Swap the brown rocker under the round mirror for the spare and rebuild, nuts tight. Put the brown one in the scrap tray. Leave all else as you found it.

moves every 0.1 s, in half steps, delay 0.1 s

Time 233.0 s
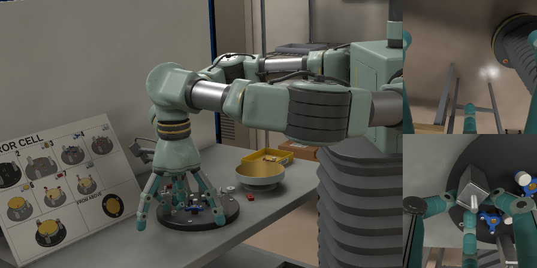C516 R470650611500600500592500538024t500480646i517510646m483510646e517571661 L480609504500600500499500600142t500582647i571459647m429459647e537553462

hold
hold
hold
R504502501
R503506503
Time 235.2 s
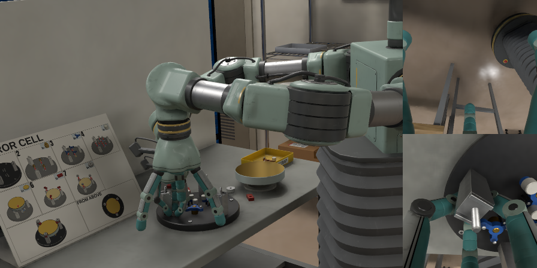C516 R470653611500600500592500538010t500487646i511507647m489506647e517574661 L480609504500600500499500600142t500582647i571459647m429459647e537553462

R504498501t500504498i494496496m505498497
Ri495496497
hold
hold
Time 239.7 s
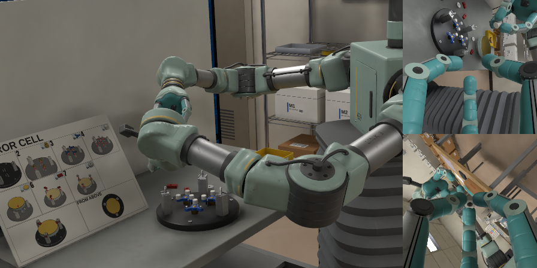C516 R475592585500538408592535515009t500487646i511506646m489505646e529586682 L476594551502538592489408538018t500523645i512493644m488493644e535588464

R504486487458500500500i495498498m505498498 L501484554542496498500t500500502
R504488487461500499500 L501484554540496497500t500496499i495503498m505503498
R504492487463500499500 L502484551536496498500t500486494i482511490m518511490
R504494487465500500500 L500486548534498499500t500499501i502499501m498499501
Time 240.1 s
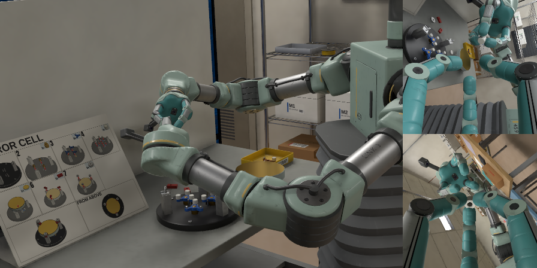C516 R475589583500517401593537506009t500487646i511507646m488506646e532597680 L475591560501517599487402517014t500518645i511493643m489493643e535598469

R504496487469500499500 L500486542530498498500t500503502
R503496488473500500500 L500488535525498499500
L500490523519498499500
hold
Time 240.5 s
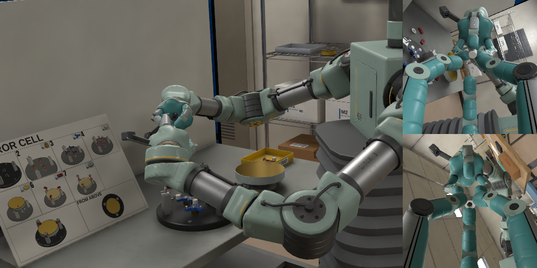C516 R476589581500501400593538501009t500487646i511507646m488506646e533605677 L475589566500502600487401502026t500521646i518490647m482490647e535605474

hold
hold
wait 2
L504496501
Ri496497498m506498497 L506494500
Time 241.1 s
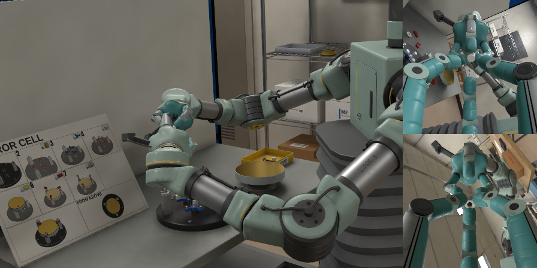C516 R476589581500500400592538500009t500487646i511507646m488506646e533606677 L475589567500500600487401500027t500521647i519489647m481489647e535606474

hold
hold
R504496499
hold
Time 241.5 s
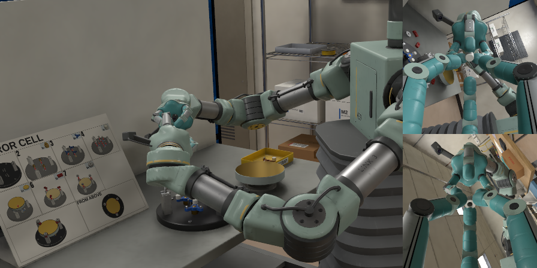C516 R476589581500500400592538500009t500487646i512506646m489506646e533606677 L475588567500500600487401500027t500521647i519489647m481489647e535606474

hold
R502498499
L504498507
L505498518
L507498527
L505496533
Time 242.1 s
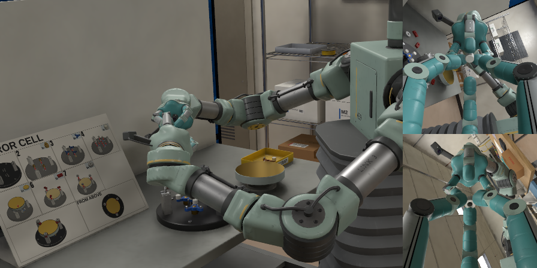C516 R476589580500500400592538500009t500487646i512506646m489506646e533606677 L475589569500500600487401500027t500521647i519489647m481489647e535607475

L505496533
L504496530
L505498524
L505498520
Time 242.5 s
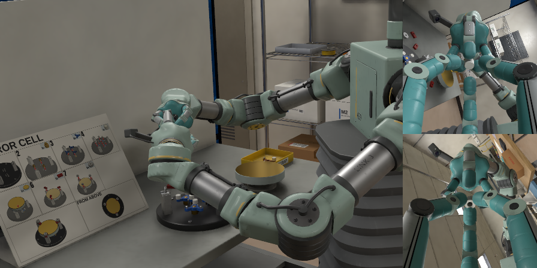C516 R476589581500500400592538500009t500487646i512506646m489506646e533606677 L476588574500500600487401500027t500521647i519489647m481489647e533607478

L504498514
L503498511
hold
hold
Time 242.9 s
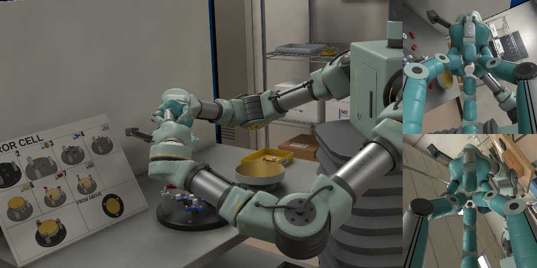C516 R476589580500500400592538500009t500487646i512506646m489506646e533606677 L476589576500500600487401500027t500521647i519489647m481489647e533607479

hold
Ri495499498m505496497
hold
hold
Lt500495500i495503500m505503500
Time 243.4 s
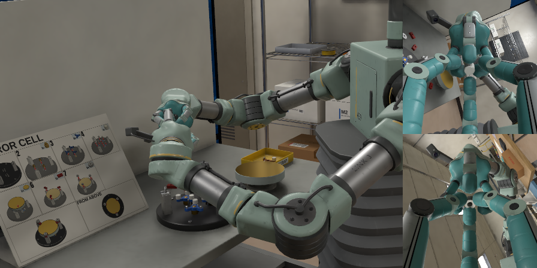C516 R476589581500500400592538500009t500487646i511507647m489506646e533606677 L476589576500500600487401500027t500521647i519489647m481489647e533607479

L502498501
Rm505498498 Lt500495500i495503500m505503500
Lt500495500i495503500m505503500
L502496499t500495500i495503500m505503500
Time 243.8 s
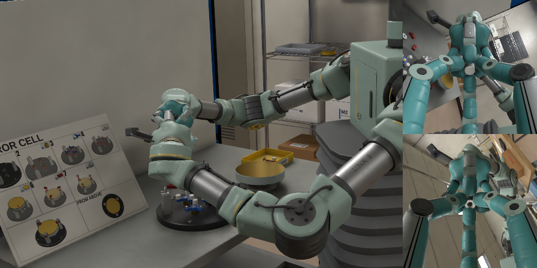C516 R476589581500500400592538500009t500487646i511507646m489506646e533606677 L476589576500500600487401500016t500516647i514492647m486492647e533607479

Lt500495500i495503500m505503500
Lt500499499i497501498m503502498
Lt500496498i493504496m507504496
Lt500495497i492505495m509505495
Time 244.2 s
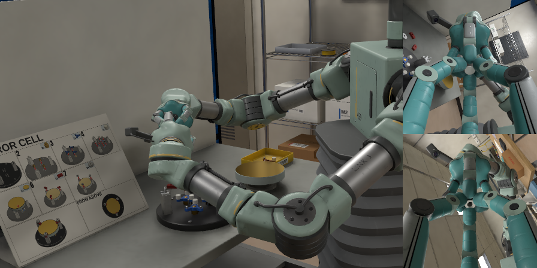C516 R476589581500500400592538500009t500487646i511507646m489506646e533606677 L476589576500500600487401500012t500514647i512493647m488493648e533607479

hold
hold
Lm508504496
Ri496497498
hold
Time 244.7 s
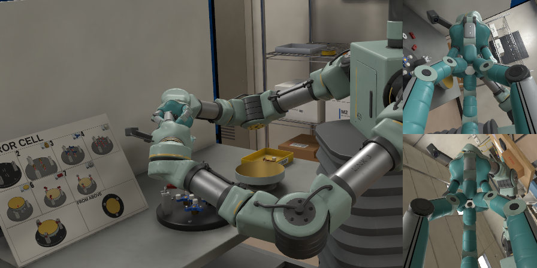C516 R476589580500500400592538500009t500487646i511507646m489506646e533606677 L476589576500500600487401500010t500513646i511494647m489493647e533607479

hold
Rt500502499i498499499m503499499
Rt500501500i500501500m499500500
Rt500498500i501501500m499501500
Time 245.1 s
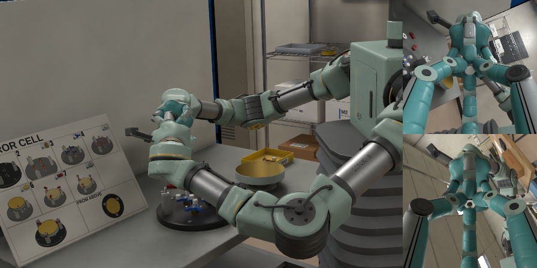C516 R476589580500500400592538500010t500487646i512507647m488506646e533606677 L476589576500500600487401500010t500513646i511494647m489493647e533607479

Rt500497500i502502500m497502500
Rt500496500i503502500m497502500
Rt500494500i506504500m494504500
Rt500494500
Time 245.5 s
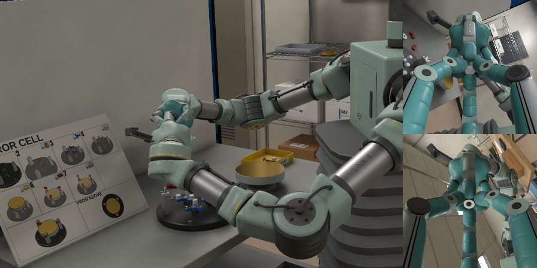C516 R476589581500500400592538500018t500482646i515509647m485508646e533606677 L476588576500500600487401500010t500513646i511494647m489493647e533607479

Rt500497500i504502500
Rt500499500
hold
R503496503
R505496510 Lm507505496
R505496520
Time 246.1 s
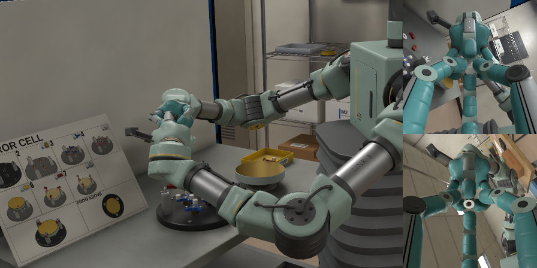C516 R476589581500500400592538500026t500479646i518511647m481511646e533606677 L476588576500500600487401500010t500513646i511494647m489494647e533607479

R506498531
R505498541
R504498551
R504498551504500501500 L502500501496500499500
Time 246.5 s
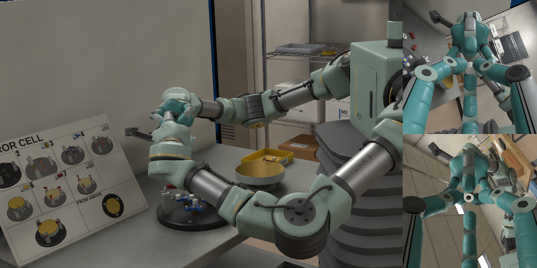C516 R476589586500500400592538500026t500479646i518511647m481511646e535605680 L476588576500500600487401500010t500513646i511494647m489494647e533607479

R506498543510500501500 L502504501490500499500
R509500534518500501500 L502506501481500501500
R512500529525500499500 L502508501477500501500
R513502527531500501500 L502510499473500500500
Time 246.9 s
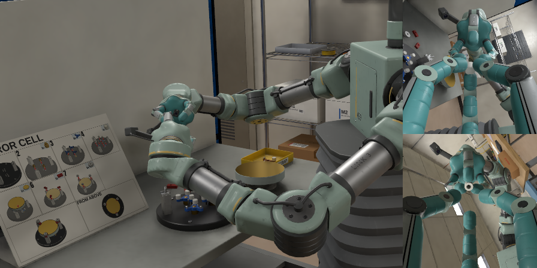C516 R476589593500506400592538502026t500479646i518511647m481511646e537601685 L475590576500506600486401506010t500513646i511494647m489494647e532604478

R514502529534500499500 L502516499469500499500
R514504531537500501500 L502520501467500499500
R515504534540500499500 L502522501463500499500
R515506536542500500500 L501526502463500499500
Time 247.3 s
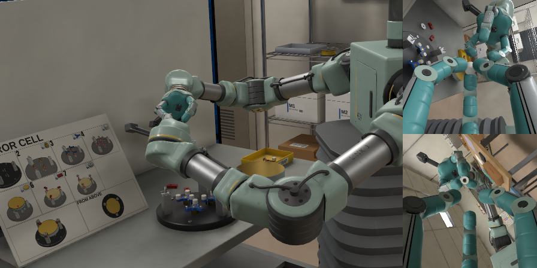C516 R478591598500525403592537510026t500479646i519511647m481511646e538592690 L475593576500523597486404522010t500513646i511494647m489494647e529596476

R516508538544500500500 L501528502460500501500
R518510539546500501500 L503532505458500500500
R518512539548500501500 L505532506456500502500
R518514539550500500500 L505534506454500501500
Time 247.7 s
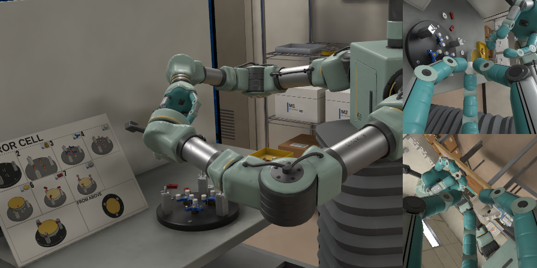C516 R481593604500547412592534518026t500479646i519511647m481511646e538582694 L475599577500544590486411543010t500513646i511494647m489494647e526587477

R518516539550500500500 L505538506454500501500
R517516541550500500500 L505540506454500499500
R517518541550500500500 L503544505454500499500
R517522541550500500500 L503548503454500499500
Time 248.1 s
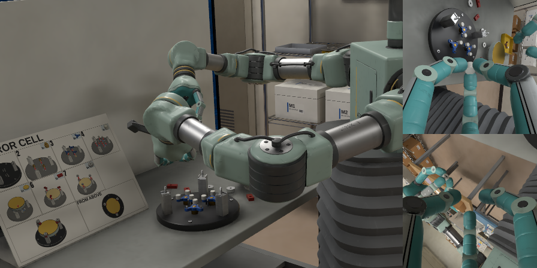C516 R483597611500570428592527526026t500479646i519511647m481511646e538572695 L476606577500565576486425564010t500513646i511494647m489494647e522578481

R518526539550500500500 L503552503454500501500
R518528537550500500500 L503554503454500501500
R519530535548500500500 L504556507454500501500
R517530534546500501500 L506558508454500499500
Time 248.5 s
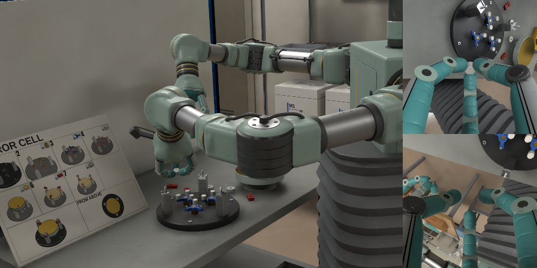C516 R486602619500587450593519533026t500479646i519511647m481511646e537565694 L476616578500582557486443581010t500513646i511494647m489494647e518571489

R515530534544500500500 L505560506456500500500
R513528533544500500500 L503560503456500500500
R514528531542500500500 L501560502458500500500
R512528529539500501500 L501558502460500501500
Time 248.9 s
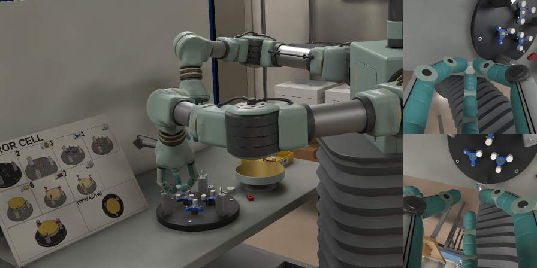C516 R488608625500596473593510536026t500479646i519511647m481511646e536560692 L476626578501594535486465593010t500513646i511494647m489494647e515567500

R512526524535498500500 L501556502464500502500
R512526522531498501500 L501552502466500502500
R511522520529500500500 L504550501468500501500
R508518515523500500500 L504544501471500500500
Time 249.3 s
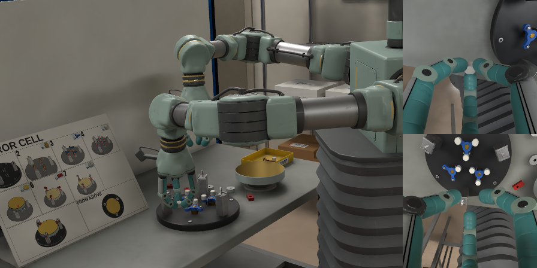C516 R489613630500600492592503538026t500479646i519511647m481511646e534557689 L476636578500599515486485598010t500513646i511494647m489494647e513566511

L504540501475500501500t500495497i494504497m507503496
R504502501 L504542501479500500500
L504548501
L506552502
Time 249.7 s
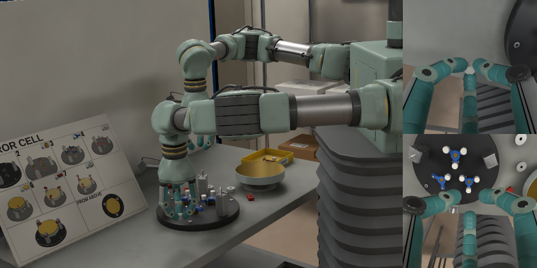C516 R490615632500600500592500538026t500479646i519511647m481511646e533556688 L476644579500600501487499599010t500513646i511494647m489494647e512568520

L504548499
L503542497
L502534494
L503522497
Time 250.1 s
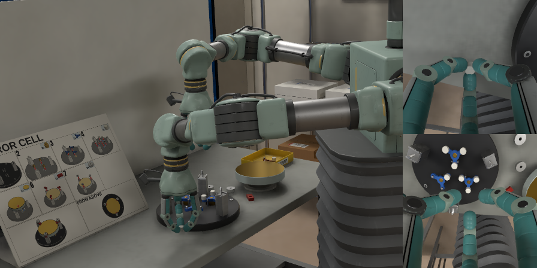C516 R490615632500600500592500538026t500479646i519511647m481511646e533556688 L476652579501600500486500599010t500513646i511494647m489494647e512573521

hold
hold
hold
L503498497
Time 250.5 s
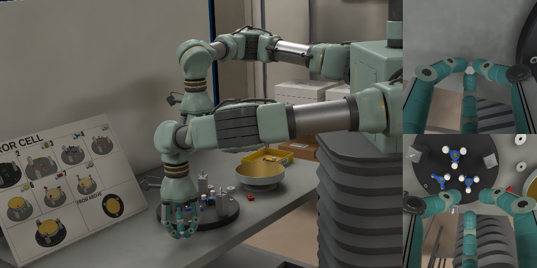C516 R490615632500600500592500538026t500479646i519511647m481511646e533556688 L476654579500600500486500599010t500513646i511494647m489494647e512574521

hold
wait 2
Lt500495498i493503496m506505496
L501496496
hold
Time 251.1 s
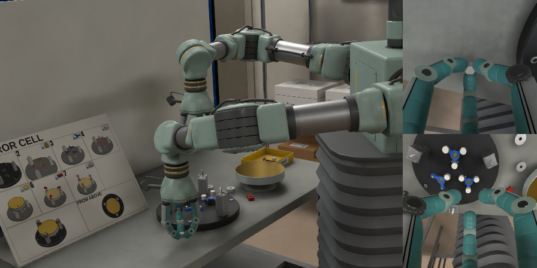C516 R490615632500600500592500538026t500479646i519511647m481511646e533556688 L476654578500600500487500599010t500513646i511494646m489494646e512574521

hold
hold
L503498497
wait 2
L503504497
L501512496i494504497m507503497
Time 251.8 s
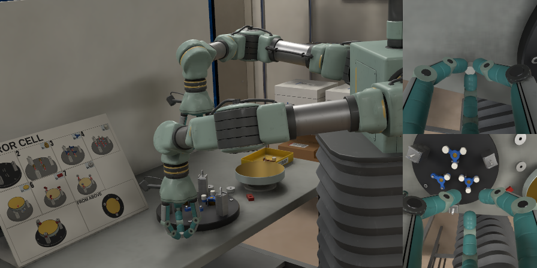C516 R490615632500600500592500538026t500479646i519511647m481511646e533556688 L476654578500600500486500599010t500513646i510494646m488495646e512574521

L501516496
L501518498
L501514498
L501512498
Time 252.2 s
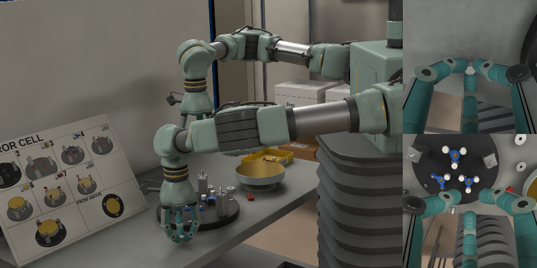C516 R490615632500600500592500538026t500479646i519511647m481511646e533556688 L475657578501600500486500599010t500513646i511494646m489494647e512576522

L501508498
L502504499t500496499i496503498m506503498
Lt500499499i498501499m502501499
Lt500501500i501500500m499500500
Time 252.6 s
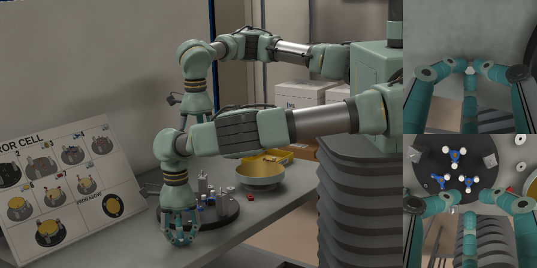C516 R490615632500600500592500538026t500479646i519511647m481511646e533556688 L475659578501600500486500599010t500513646i511494647m489494647e512577522

Lt500502500i502499500m498499500
R501498496 Lt500503500i503498500m497498500
Lt500504500i504497500m496497500
Lt500508500i508495500m491495500
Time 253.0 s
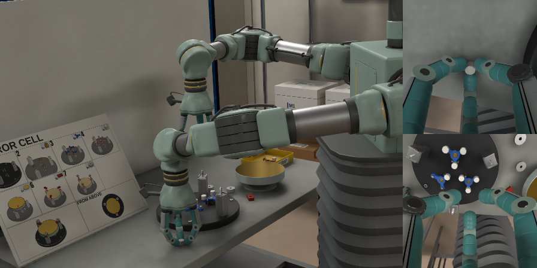C516 R490615632500600500592500538026t500479646i519511647m481511646e533556688 L475659578500600500487500599015t500516646i513493646m487493646e512577522

Li509494500m491495500
Lt500506500i508495500m492495500
Lt500504500i503498500m498498500
Li500500501m501500500
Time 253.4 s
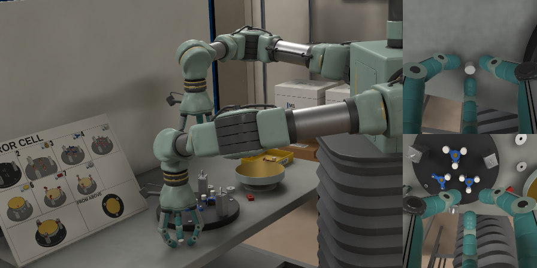C516 R490615632500600500592500538026t500479646i519511647m481511646e533556688 L475659578500600500486500599033t500523646i522488646m478488646e512577522

L502492499t500499500i499501500
L502484499t500494499i495503498m505503498
L502470499t500494498i494504497m506503497
L503454497t500495499i494503498m506503498
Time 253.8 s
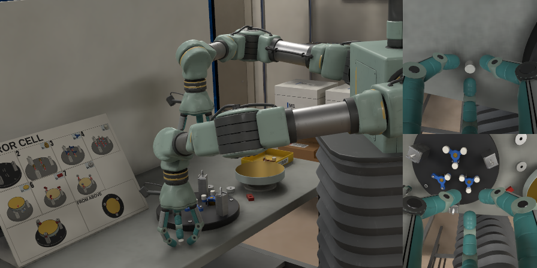C516 R490615632500600500592500538026t500479646i519511647m481511646e533556688 L475657578500600500486500599025t500520645i518490645m482490645e512576522

L507438492t500503501i502499502m498499502
L509422484
L507402477
L507386471500504500500
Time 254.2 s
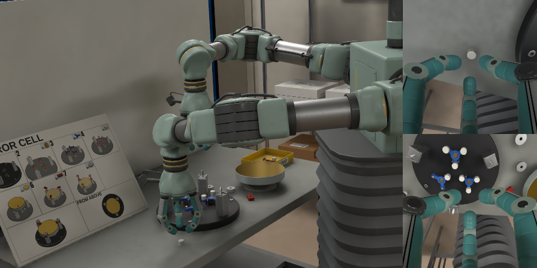C516 R490615632500600500592500538026t500479646i519511647m481511646e533556688 L476646576500600500486500599029t500523646i519489647m481489647e512568518

L507376456
R502498494 L509380440500506500500
R499502477 L512398418500506500500
R493508454 L513420400500506500500
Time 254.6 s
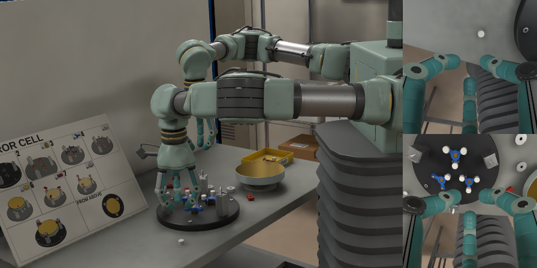C516 R490615631500600500592500538026t500479646i519511647m481511646e532556687 L476627568500600500489500599029t500523646i520489647m481489647e514555509

R483516422500502500500 L509442384501506498500
R476524399 L504456374501508498500
R469528380500504500500 L504466372
R469530372 L509470371500508500500
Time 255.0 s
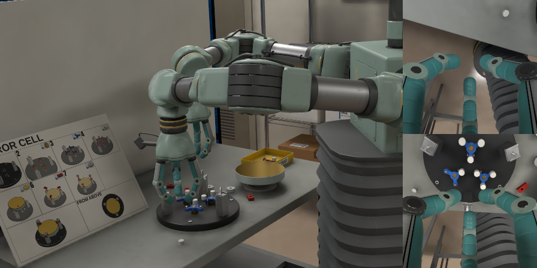C516 R486619617501600500593500537026t500479646i519511647m481511646e524558676 L477619549500600500493500600029t500523646i520489647m481489647e519549493

R468528368499504502500 L513468370500506500500
R473532367499504502500 L516466369500506500500
R473546373499506502500 L515468371498506499500
R475564386 L516470375498506499500
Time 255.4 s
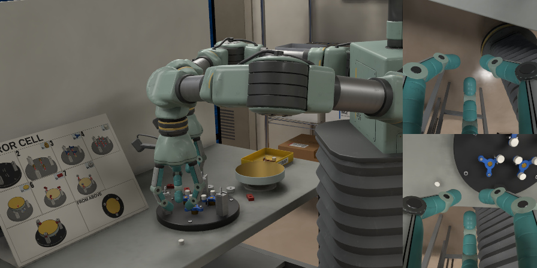C516 R480624596500600500594500535026t500479646i519511647m481511646e516562657 L479614528500600501497499600029t500523646i520489647m481489647e528546477

R478582406500504500500 L513472385
R482592426499504502500 L513472400500504500500
R491592445499504502500 L509480434
R497586460499504502500 L508486467
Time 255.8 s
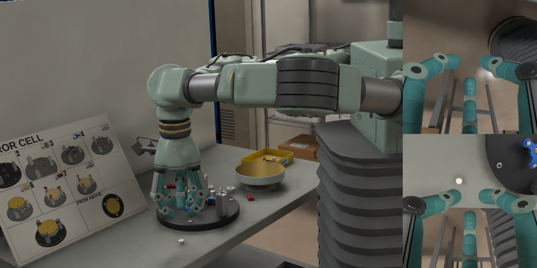C516 R477639582501600500595499533026t500479646i519511647m481511646e512572642 L480610510500600501499499600029t500523646i520489647m481489647e536544466

R501574475 L505494491
R501560488
R501542496
R500524500
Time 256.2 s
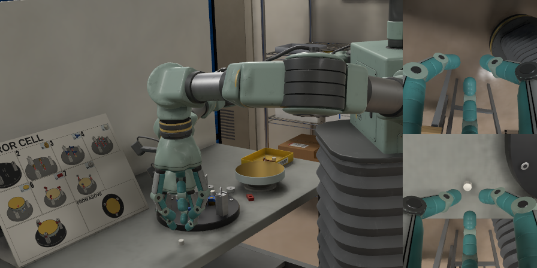C516 R476650578500600500595500532026t500479646i519511647m481511646e512579638 L480610509500600500500500600029t500523646i520489647m481489647e536544465

hold
R502502501
hold
hold
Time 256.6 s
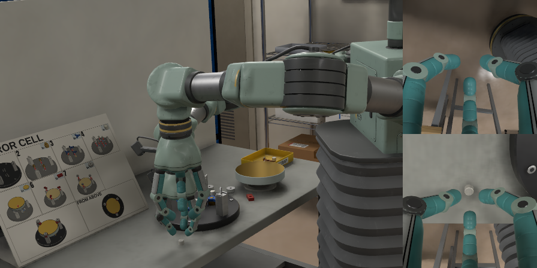C516 R476652578500600500595500532026t500479646i519511647m481511646e512580638 L480610509500600500499500600029t500523646i520489647m481489647e536544465

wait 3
R503496505 L503496505
R504496507 L502496507
hold
hold
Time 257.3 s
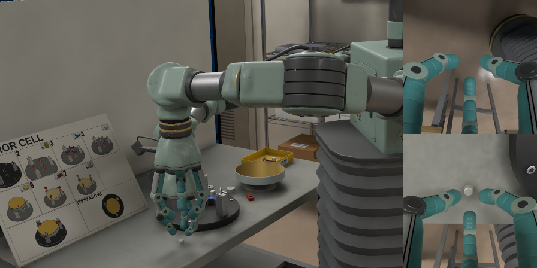C516 R476651578500600500595500532026t500479646i519511647m481511646e512580638 L480610509500600500499500600029t500523646i520489647m481489647e536544466

hold
hold
R500506500
R496516499
R496528499
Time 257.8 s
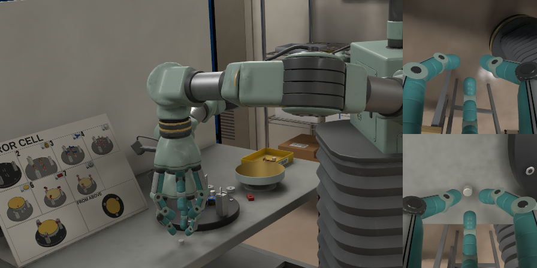C516 R476653578500600500595500532026t500479646i519511647m481511646e512581638 L480610509500600500499500600029t500523646i520489647m481489647e536544466

R496534499
R500532500
R502524501
R504514501
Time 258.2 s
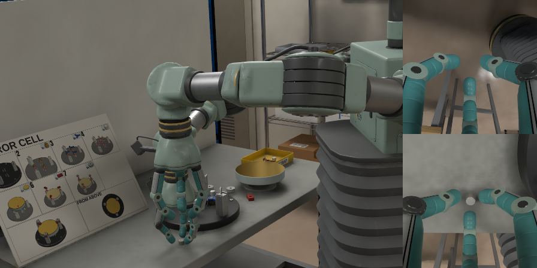C516 R475658578500600500595500532026t500479646i519511647m481511646e513584636 L480610509500600500499500600029t500523646i520489647m481489647e536544466

hold
hold
Rt500504500i497498500m503498500
Ri496498500m504498500
R503500503t500504500i496498500m504498500
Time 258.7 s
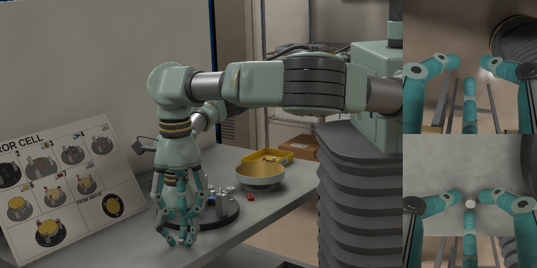C516 R475659578500600500595500532024t500481646i518510646m482510646e513585636 L480610510500600500499500600029t500523646i520489647m481489647e536544466

Rt500504500i496498500m504498500
Rt500504500i496498500m504498500
Rt500504500i496498500m504498500
Rt500504500i496498500m504498500
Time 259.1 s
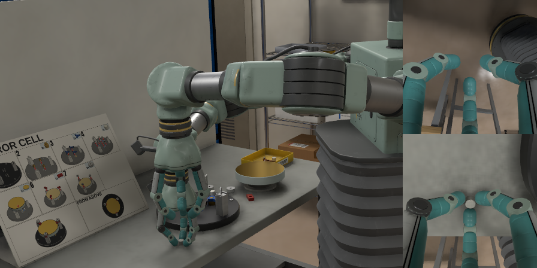C516 R475659578500600500595500532013t500486646i513508646m487508646e513585636 L480610509500600500499500600029t500523646i520489647m481489647e536544466

Rt500504500i498499500m504498500
Rt500502499i497498498m503498498
Rt500503498i494497497m505497497
hold
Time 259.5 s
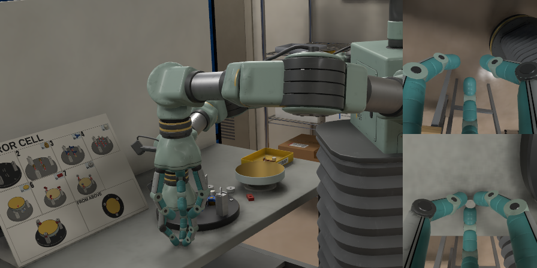C516 R475659578500600500595500532010t500487647i512507647m488507647e513585636 L480610509500600500499500600029t500523646i520489647m481489647e536544466

Ri495497497
hold
R503494503
R503488503
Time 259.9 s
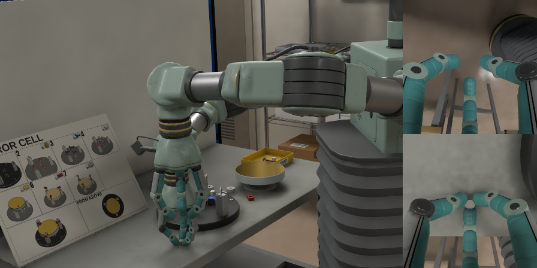C516 R475659578500600500595500532010t500487646i511506646m489507646e513585636 L480610509500600500499500600029t500523646i520489647m481489647e536544466

R505474506
R505456512
R505440533
R509430561
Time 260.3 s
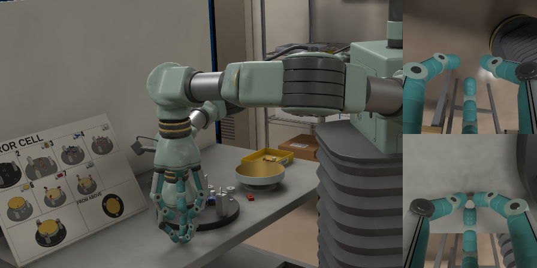C516 R475655579500600500595500532010t500487646i511506646m489507646e513581639 L480610509500600500499500600029t500523646i520489647m481489647e536544466

R509424590
R510420609
R507422617
R508424613
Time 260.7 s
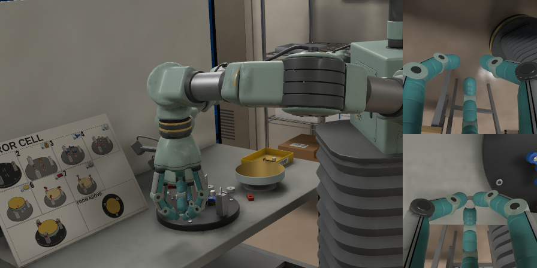C516 R476643593500600500595500531010t500487646i511506646m489507646e515572654 L480610510500600500499500600029t500523646i520489647m481489647e536544466

R510444599
R512470579
R513500554
R510524530i496499498
